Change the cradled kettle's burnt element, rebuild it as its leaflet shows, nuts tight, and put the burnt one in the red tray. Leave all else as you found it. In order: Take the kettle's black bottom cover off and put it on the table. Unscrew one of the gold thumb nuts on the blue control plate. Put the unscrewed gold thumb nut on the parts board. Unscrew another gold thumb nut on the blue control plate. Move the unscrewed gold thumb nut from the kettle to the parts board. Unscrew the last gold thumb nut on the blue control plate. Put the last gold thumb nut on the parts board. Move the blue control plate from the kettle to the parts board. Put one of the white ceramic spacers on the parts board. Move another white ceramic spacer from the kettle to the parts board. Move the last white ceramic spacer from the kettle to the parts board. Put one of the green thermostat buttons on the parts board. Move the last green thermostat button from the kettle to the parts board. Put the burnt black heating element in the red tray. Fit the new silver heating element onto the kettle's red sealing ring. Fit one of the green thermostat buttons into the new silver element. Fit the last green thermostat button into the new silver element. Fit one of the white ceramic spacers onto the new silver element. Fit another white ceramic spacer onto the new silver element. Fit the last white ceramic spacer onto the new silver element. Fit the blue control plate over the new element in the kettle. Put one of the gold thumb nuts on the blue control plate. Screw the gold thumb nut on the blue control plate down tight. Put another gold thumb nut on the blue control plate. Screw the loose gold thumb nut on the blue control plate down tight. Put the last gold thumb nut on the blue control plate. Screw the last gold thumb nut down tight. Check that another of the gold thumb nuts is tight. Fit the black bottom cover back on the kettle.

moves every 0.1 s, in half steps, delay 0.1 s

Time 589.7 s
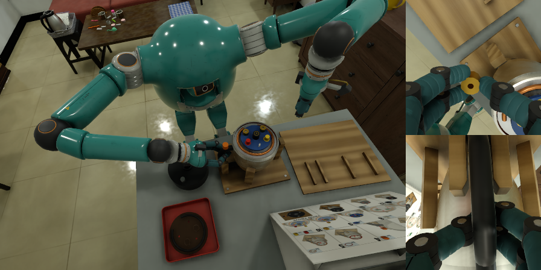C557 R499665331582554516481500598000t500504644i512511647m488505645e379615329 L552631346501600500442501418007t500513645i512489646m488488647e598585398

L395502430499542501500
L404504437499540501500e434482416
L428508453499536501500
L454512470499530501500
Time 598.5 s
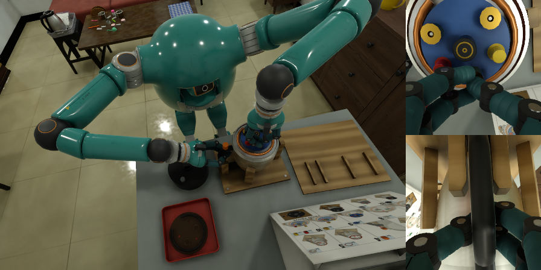C557 R499665331582554516481500598000t500503644i512511647m488505645e379615329 L525638329500600498594500467000t500502643i512493644m488497644e581577379

L500514500503620500500
L499514499503620500500
L499514499503620500500
L499514499501620501500e507522490
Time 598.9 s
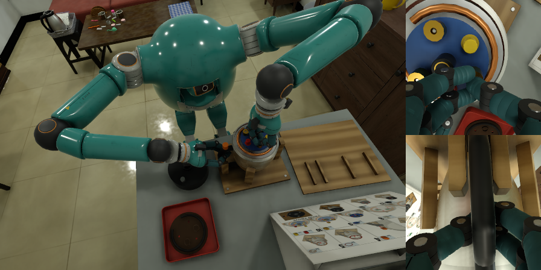C557 R499665331582554516481500598000t500503644i512511647m488505645e379615329 L525638329500600499544499410000t500502643i512493644m488497644e583580377

L500512500501620501500e507518493
L499512499500620500500e504520490
L499512499501620499500e504524487
L500512500501620499500e504524487
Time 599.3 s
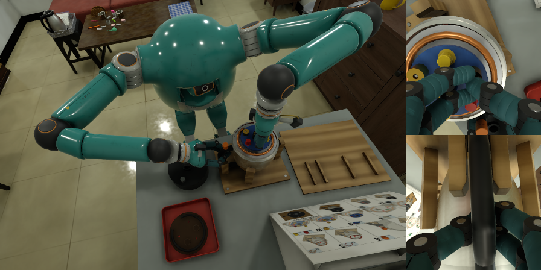C557 R499665331582554516481500598000t500503644i512511647m488505645e379615329 L525638329499600499458499409000t500502643i512493644m488497644e584583376

L499512499501620501500e504522490
L499512499501620501500e504522490
L500512497500620500500e504522490
L500512497500620500500e503518492
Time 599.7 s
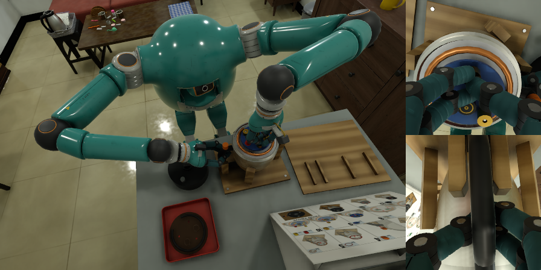C557 R499665331582554516481500598000t500503644i512511647m488504645e379615329 L525638329499600500403499475000t500502643i512493644m488497645e585588374

L500512497500622500500
L500512497503620500500
L500512497503620500500
L499512499500620500500e501516493
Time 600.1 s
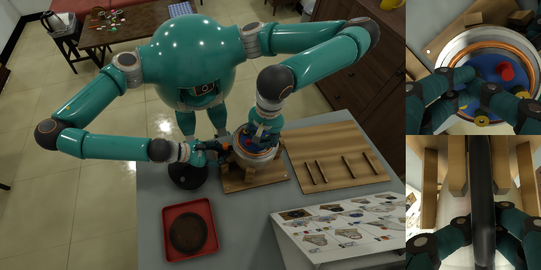C557 R499665331582554516481500598000t500503644i512511647m488504645e379615329 L526638329500600501427500569000t500502643i512493644m488498645e585593371

L497512497500620500500
L497512497501620501500
L497512497501620501500
L497512497501620501500e501518493
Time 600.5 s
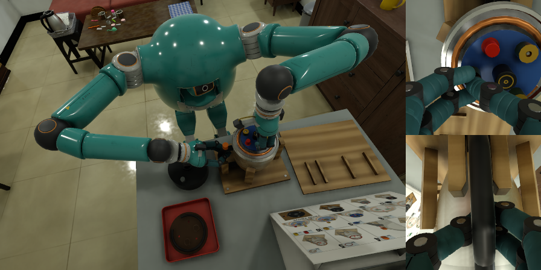C557 R499665331582554516481500598000t500503644i512511647m488504645e379615329 L526638329500600500507500600000t500502643i512494644m488498645e586596370

L497512497503620500500t500495498e499514493
L497508497500612500500t500499500i500499501m500501500
L496498499500572500500
L499486499500528500500
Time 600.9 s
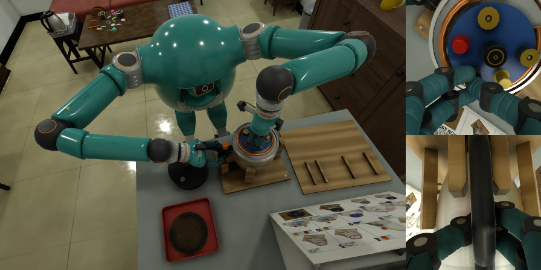C557 R499665331582554516481500598000t500503644i512511647m488504645e379615329 L526638329500600500574500568000t500502643i512493644m488498645e586598369

L499486499t500497499i500501500m500503499
Lt500496498i500502499m500504498
Lt500495498m500505498
Lt500495498i500503499m500506498
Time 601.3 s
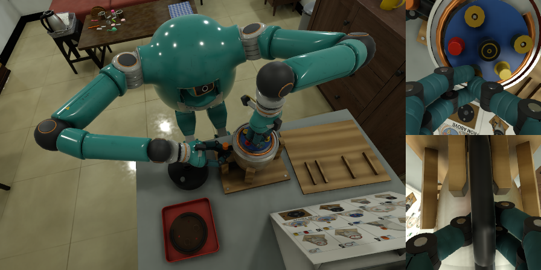C557 R499665331582554516481500598000t500503644i512511647m488505645e379615329 L526636328500600499581500558000t500503644i512493645m488496646e585598369

L499500499501492499500t500494497
L499496499501450499500t500494497i500504499m500507497
L499494499500406500500t500493497
L499496501500386500500
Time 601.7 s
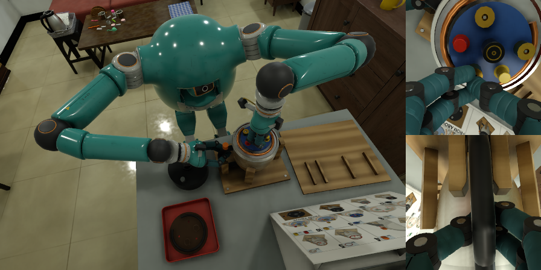C557 R499665331582554516481500598000t500503644i512511647m488505645e379615329 L526635328500600500555500583000t500502643i512494645m488497646e585597369

L499500501500382500500m500507497
L499500499500382500500i500504498e501482510
L499500499499380499500
L500500500499380499500
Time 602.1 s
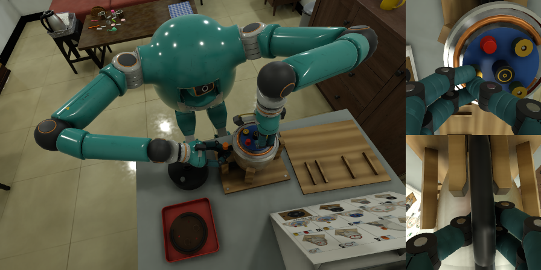C557 R499665331582554516481500598000t500503644i512511647m488505645e379615329 L526635328500600500471500596000t500502644i512494645m488497646e585593371

L499500501500382500500e500480511
L497500500500382500500
L499500499499380499500
L499500499500382500500e500480511
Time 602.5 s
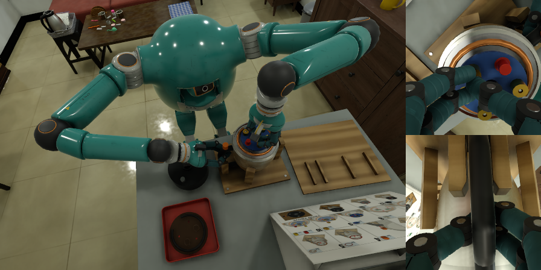C557 R499665331582554516481500598000t500503644i512511647m488505645e379615329 L526635328500600500407500537000t500502644i512494645m488497646e585590373

L499500501500382500500
L499498501500380497500
L500500500500380497500
L499500499500382500500e496480510
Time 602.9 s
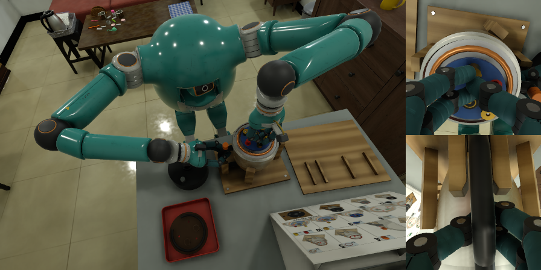C557 R499665331582554516481500598000t500503644i512511647m488505645e379615329 L526635329500600500408500461000t500502644i512494645m488497646e584587374

L499500499500382500500
L499500499499380499500
L497500500499382499500e494480508
L499500501501382499500
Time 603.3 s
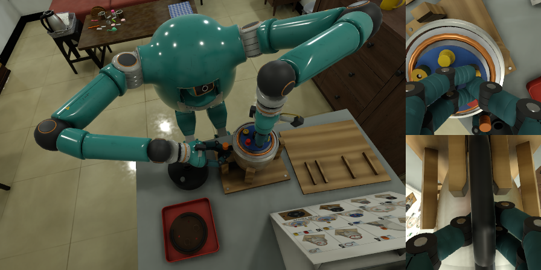C557 R499665331582554516481500598000t500503644i512511647m488505645e379615329 L526635328500600499483499401000t500502644i512494645m488497646e583582376

L497500500501382499500
L499500499499380499500e490478510
L499498499499380499500
L499500501500380500500
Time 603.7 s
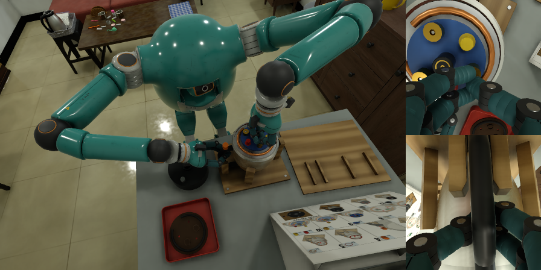C557 R499665331582554516481500598000t500503644i512511647m488504645e379615329 L526635328500600500566499425000t500502644i512494645m488497646e581577378

L499500499500382500500e490478510
L499500499501382499500
L497500500500382497500
L499508501500380497500
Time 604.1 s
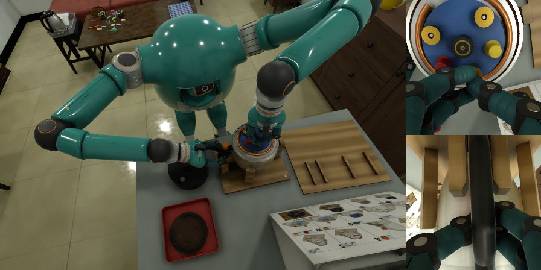C557 R499665331582554516481500598000t500503644i512511647m488505645e379615329 L526635328501600500600499504000t500502644i512494645m488497646e579573380

L500512500499390499500e490482510
L499516499500432500500e494488506
L497516500500482500500
L500514500500544500500
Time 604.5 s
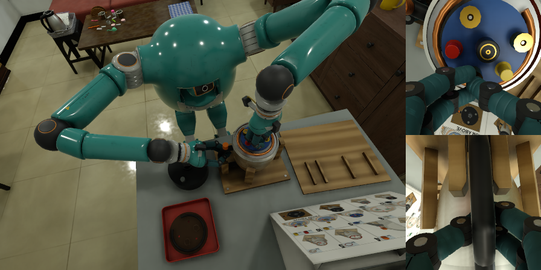C557 R499665331582554516481500598000t500503644i512511647m488505645e379615329 L525638328500600500584500554000t500502644i512494645m488497646e578571381

L500514500501594501500
L500514500501616501500
L500514500501622501500e511524489
L500514500501622499500e510522490
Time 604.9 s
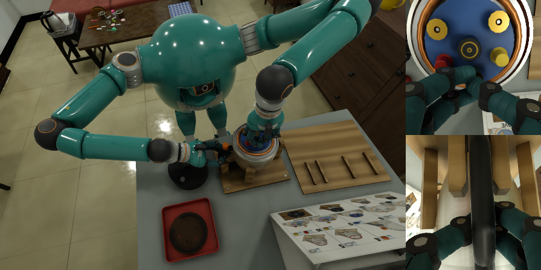C557 R499665331582554516481500598000t500503644i512511647m488504645e379615329 L525638328500600499599500490000t500501643i512494645m488498645e580574379

L500514500501620499500e509524489
L500514497503622500500e509524489
L500514497503622500500e509524489
L499512499501622501500e510524490
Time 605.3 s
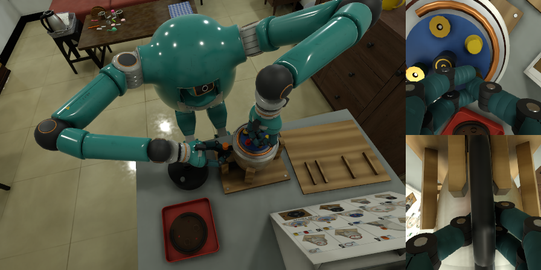C557 R499665331582554516481500598000t500503644i512511647m488504645e379615329 L526638328500600499545499411000t500501643i512494645m488498645e582579377

L499512499501622501500e510524490
L499512499501622499500e509524489
L497512500501620499500e506522489
L499512501503622500500e507524490
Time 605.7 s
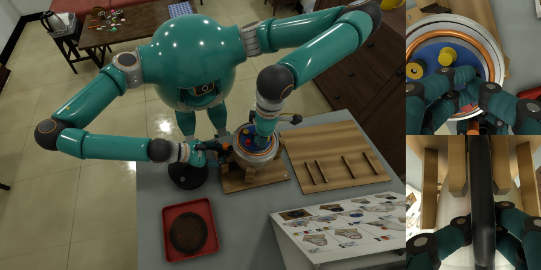C557 R499665331582554516481500598000t500503644i512511647m488504645e379615329 L526638328500600499469499405000t500501643i512494645m488498645e583582376

L500512500501622501500e507524490
L500512500500622500500e509524492
Rt500504498 L500512500500620500500e504522490
L500512500501622499500e504522490
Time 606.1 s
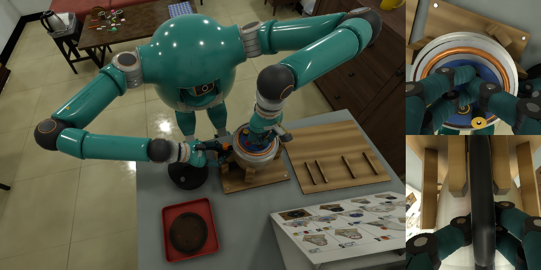C557 R499665331582554516481500598000t500503644i512511647m488504645e379615329 L525638328499600499403499475000t500501643i512494645m488498645e585587374

L500512500501622499500e503522489
L500512500503622500500e503524489
L500512497501622501500e504520493
L500512497501622501500
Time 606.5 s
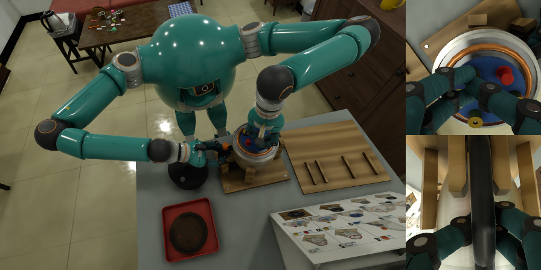C557 R499665331582554516481500598000t500503644i512511647m488504645e379615329 L525638329499600500420499560000t500501643i512494645m488498645e585591372

L500512497500620500500
L500512497500622500500
L499512499500622500500e499518490
L499512499501620499500e499518490
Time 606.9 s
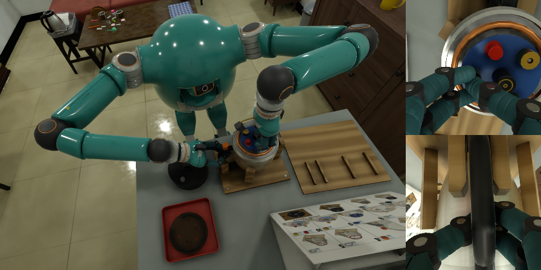C557 R499665331582554516481500598000t500503644i512511647m488504645e379615329 L526638329500600500496500600000t500501643i512494645m488498645e586595371

L499512499503620500500e500518492
L497512497501622501500
L497508497501614501500
L499498499500572500500
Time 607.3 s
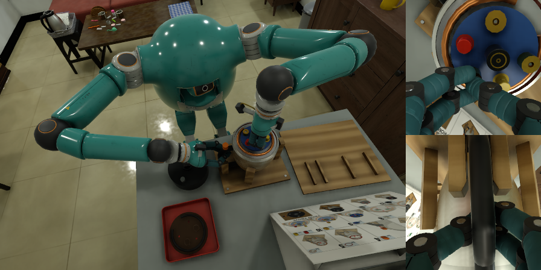C557 R499665331582554516481500598000t500503644i512511647m488504645e379615329 L526638329500600500566500575000t500501643i512494645m488498645e586597369

L499486499500528500500
L499486499
Lm500507497
hold
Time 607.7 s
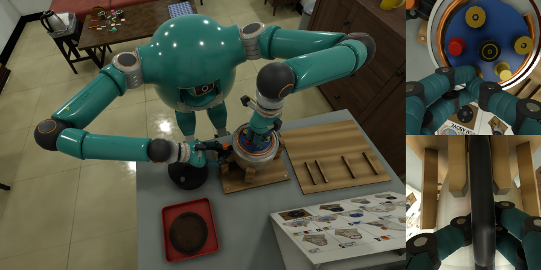C557 R499665331582554516481500598000t500503644i512511647m488505645e379615329 L526636328500600500581500559000t500502644i512494645m488497646e585598369

hold
L500496500
L500492500i500504499
Lt500500499i500499500m500501499
L497498500t500512501i500491501m500489500
Lt500520502i500485502m500482501
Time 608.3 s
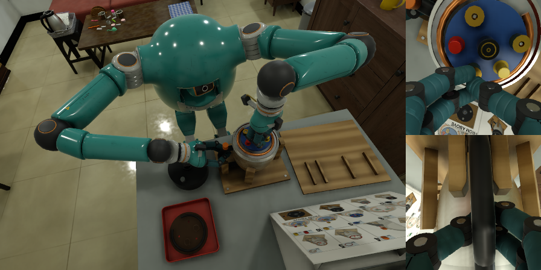C557 R499665331582554516481500598000t500503644i512511647m488504645e379615329 L526635328500600500581500559000t500503644i512493645m488497646e585598369

Lt500519502i500486502m500482501
Li500491501
hold
hold
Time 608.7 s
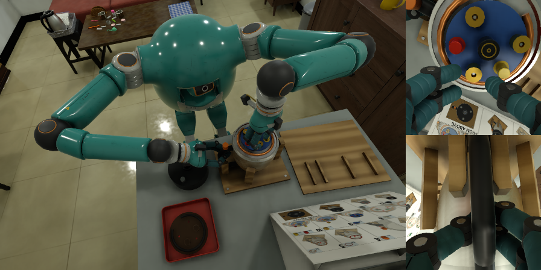C557 R499665331582554516481500598000t500503644i512511647m488504645e379615329 L526635329500600500581500559024t500521645i512480647m488480647e585598369

Lt500495500i500505500m500504500
Lm500505500
Lt500495500i500505500m500505500
Lt500495500i500506500m500505500
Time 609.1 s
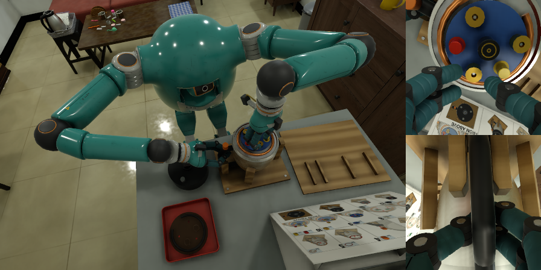C557 R499665331582554516481500598000t500503644i512511647m488504645e379615329 L526635329500600500581500559019t500518645i512482647m488482647e585598369

Lt500495500i500505500m500505500
Lt500495500i500505500m500505500
Lt500495500i500506500m500505500
Lt500495500i500506500m500505500
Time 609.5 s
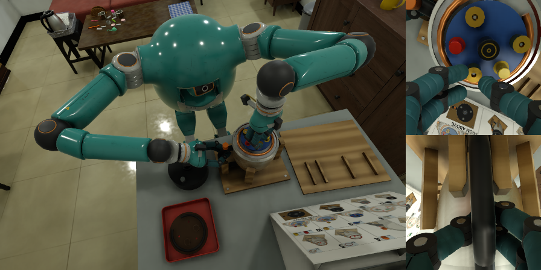C557 R499665331582554516481500598000t500503644i512511647m488504645e379615329 L526635329500600500581500559008t500513645i512488647m488487647e585598369

Lt500495500i500506500m500505500
Lt500495500i500505500m500505500
Lt500496500m500505500
Lt500497499i500503499m500503499
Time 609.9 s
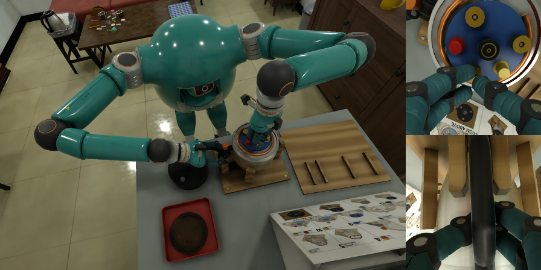C557 R499665331582554516481500598000t500503644i512511647m488504645e379615329 L526635329500600500581500559000t500506646i512495647m488493647e585598369

Lt500493497i500506497m500505498
Lt500491496i500508497m500507497
Lt500490495i500509496m500508497
L499500499500492500500m500507497
L499502499500452500500t500493497i500506497m500505498
L499502499499408499500t500493497
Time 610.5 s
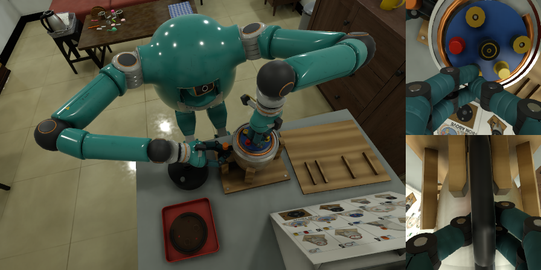C557 R499665331582554516481500598000t500503644i512511647m488504645e379615329 L526635328500600500579500561000t500503644i512497646m488496646e585598369

L499502499500386497500
L499500499500382500500t500494497e499482507
L497500500500382500500m500504498
L499500501499382499500
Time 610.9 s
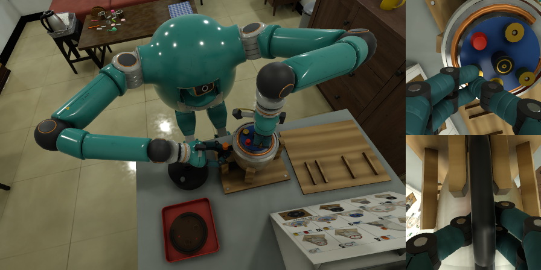C557 R499665331582554516481500598000t500503644i512511647m488505645e379615329 L526635328500600500503500600000t500504645i512497646m488496646e585594370

L499500499499380499500e500484508
L499498499500382500500t500493497m500505498
L497500500500382500500e498480510
L500500500499382499500
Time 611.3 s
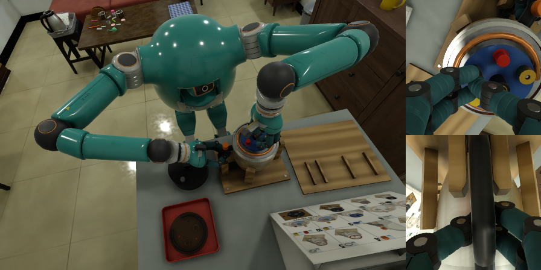C557 R499665331582554516481500598000t500503644i512511647m488504645e379615329 L525635328500600500432500573000t500504645i512497646m488496646e585592371

L500500500499382499500t500494497i500505498m500504498
L499500501500380500500e497482508
L497500500500380500500
L499500499501382499500e494478508
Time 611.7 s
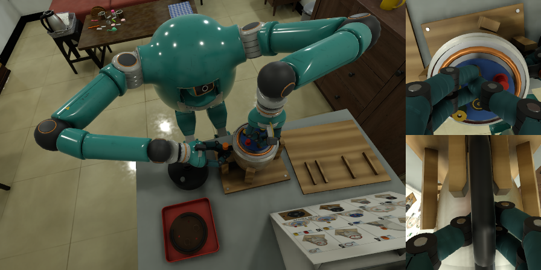C557 R499665331582554516481500598000t500503644i512511647m488504645e379615329 L525635328499600500402499482000t500504645i512497646m488496646e584587374

L499500499501382499500
L497498500499380499500
L499500501499382499500
L500500500499382499500e493478510
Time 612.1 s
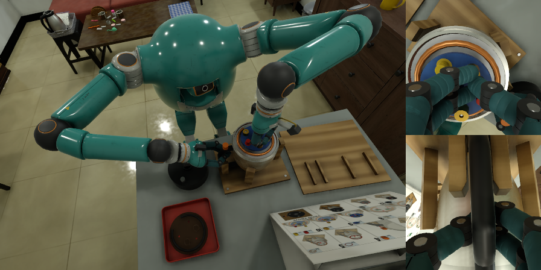C557 R499665331582554516481500598000t500503644i512511647m488505645e379615329 L525636328500600500442500418000t500504645i512497646m488496646e584584375

L499500499501382499500
L497500500501382499500
L499500499499382499500e493480510
L499500499499382499500
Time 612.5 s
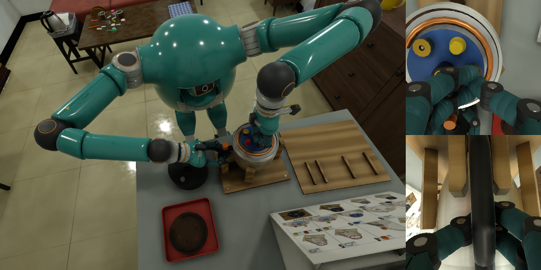C557 R499665331582554516481500598000t500503644i512511647m488505645e379615329 L526636328500600500537500407000t500504645i512497646m488496646e582579377

L499498501500380500500
L500500500500382500500e489476511
L500500500501382499500
L497500500500382497500
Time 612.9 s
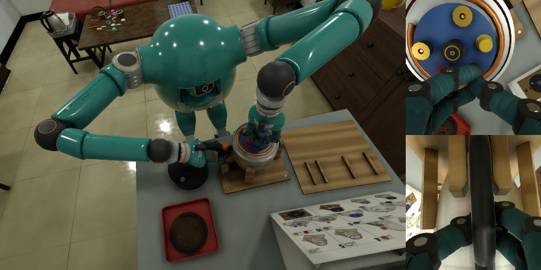C557 R499665331582554516481500598000t500503644i512511647m488504645e379615329 L526636328500600500596500471000t500504645i512497646m488496646e580574380

L497506500500382497500
L497512500500390500500
L500516500500430500500e494488506
L500516500500484500500
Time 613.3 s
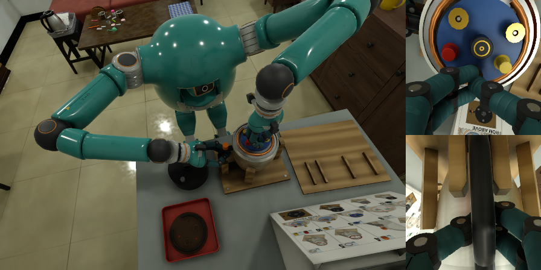C557 R499665331582554516481500598000t500503644i512511647m488504645e379615329 L526637328500600500587500550000t500504645i512497646m488496646e578571381

L497514500500546500500m500505498
L500516500500594500500t500493497i500506498
L500516500501616501500t500491496i500507497m500506497
L500516500503620500500e511524489
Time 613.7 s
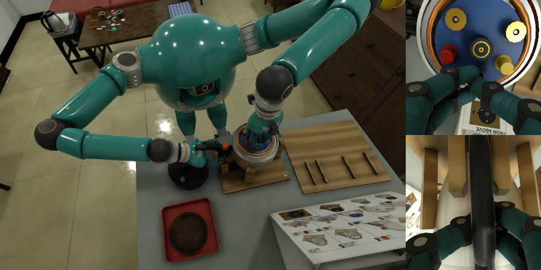C557 R499665331582554516481500598000t500503644i512511647m488504645e379615329 L525638328500600499598500522000t500504644i512497646m488496646e579573380

L500516500500622500500e509522489
L499516499500622500500e511526489
L500516497501620501500e510526487
L500516497503622500500e507524487
